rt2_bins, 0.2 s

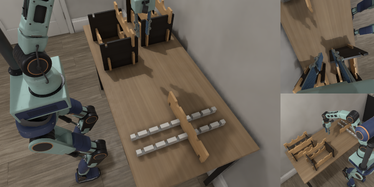R 524 127 1028, 1 1 -100, -100 0 -1, 38. Base. Camera 205 -662 1642, 22 56 -80, 93 -36 1

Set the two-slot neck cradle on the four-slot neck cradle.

0 132 91 121 128 128 128 184 128 128 128
